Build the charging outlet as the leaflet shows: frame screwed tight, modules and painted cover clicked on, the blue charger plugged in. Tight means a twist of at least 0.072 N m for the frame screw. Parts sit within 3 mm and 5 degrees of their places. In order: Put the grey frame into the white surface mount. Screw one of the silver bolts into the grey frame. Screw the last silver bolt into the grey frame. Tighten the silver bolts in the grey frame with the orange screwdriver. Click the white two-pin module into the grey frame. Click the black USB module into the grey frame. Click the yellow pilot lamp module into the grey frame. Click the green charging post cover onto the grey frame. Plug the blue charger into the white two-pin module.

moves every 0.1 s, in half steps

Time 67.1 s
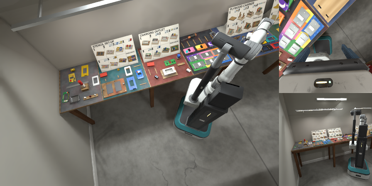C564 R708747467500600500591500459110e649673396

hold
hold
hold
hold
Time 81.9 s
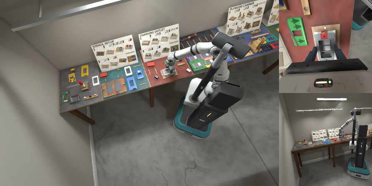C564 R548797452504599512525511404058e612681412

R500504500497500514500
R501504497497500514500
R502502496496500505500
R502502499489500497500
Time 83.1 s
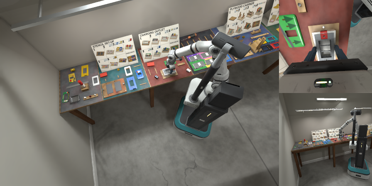C564 R548799452500600499525499403066e612682416

hold
hold
hold
R502488503502494499500
R506476506502482499500
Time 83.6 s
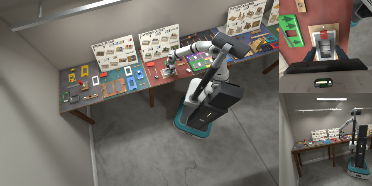C564 R548799452500600500526500403067e612682416

R518468515500454500500
R531474523500426500460
R533484527500406500460
R528492523500398500460
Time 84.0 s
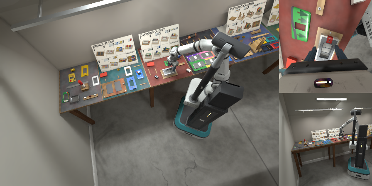C564 R553794456500600500565500424058e617680415

R523496519500394500467
R524496520502392499500
R527498521502392499500
R529498524501394497500
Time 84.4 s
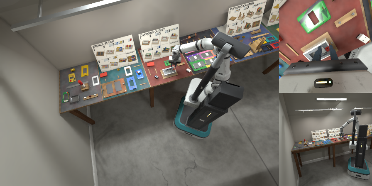C564 R558793460500600500599501488025e620679415

R532500525499394498500
R532500525499392498500
R532500525500392500500
R530502526502394499500
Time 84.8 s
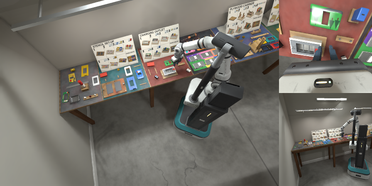C564 R564793465500600500581500558025e623679416

R528504523502394499500
R527504521502392499500
R523504519500392500500
R523508519499396498500
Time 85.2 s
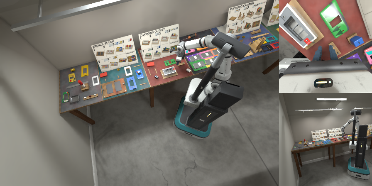C564 R570794469499600500521500598025e624679418

R525516522501410497500
R529524524502430499500
R526532519500458500500
R517536513
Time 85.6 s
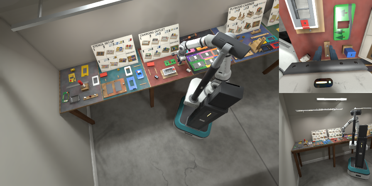C564 R575798474500600500471500596025e624680421

R509526506
hold
R500500500
hold
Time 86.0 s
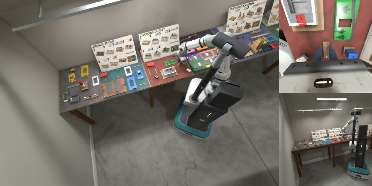C564 R576802475500600500470500595025e623680423

hold
hold
hold
R499508503
R498516504
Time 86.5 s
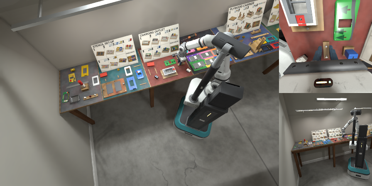C564 R576803475500600500470500595025e623681423

R498520504
R499518503
R500510500
R500504500
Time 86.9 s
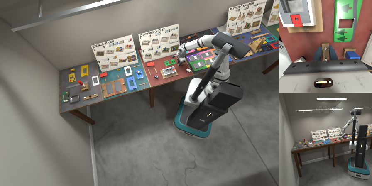C564 R575806475500600500470500595025e621682425

hold
R500500500500500500475
hold
hold
hold
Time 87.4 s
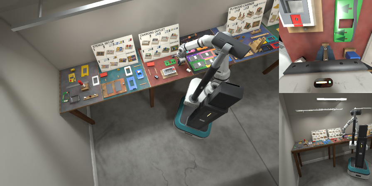C564 R575806475500600500470500595009e621682425

hold
hold
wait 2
R500496500
R500494500
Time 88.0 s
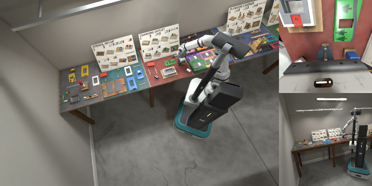C564 R575805475500600500470500595008e621682425

R500490500
R500488500
R500484500
R500482500
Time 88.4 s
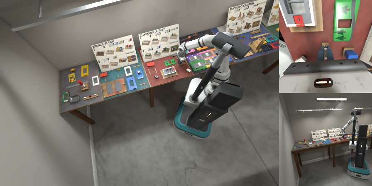C564 R575803475500600500470500595008e622681424

R500474500500494500500
R496466498500486500500
R479450485500466500500
R460440473500444500500
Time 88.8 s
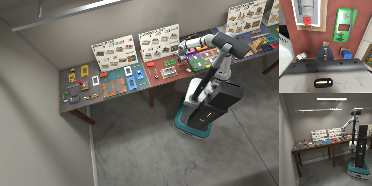C564 R573795474500600500455500589008e624679420

R452450468500422500500
R453470470500408500500
R452486468500404500500
R447490464500402500500
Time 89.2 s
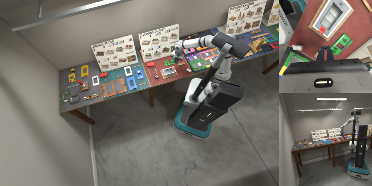C564 R563789467500600500411500546008e624679416

R441494461500402500500
R437498459500402500500
R436500457500402500500
R439500458500402500500
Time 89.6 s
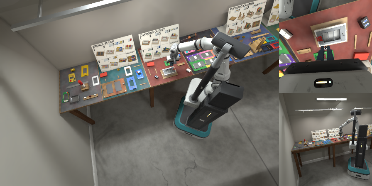C564 R550788459500600501402500479008e618680415

R445504464499402498500
R448506469498406501500
R451508469498420501500
R453510470500440500500
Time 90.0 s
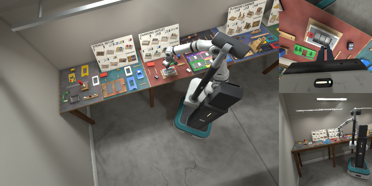C564 R540790452500600500431500427008e612682415

R463518474500466500500
R472522482
R488516491
R495506496500500500500
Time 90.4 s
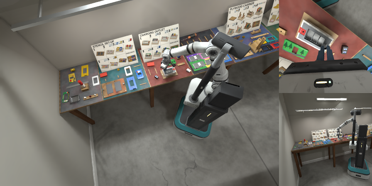C564 R535793449500600500439500421008e607684415

hold
R500500500
hold
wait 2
R502502499
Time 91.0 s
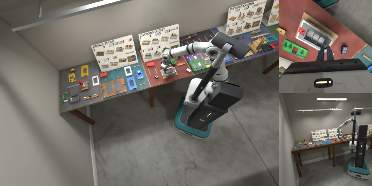C564 R535793449500600500439500421008e607684415

R502504499
R502506499
R500506500
R500506500
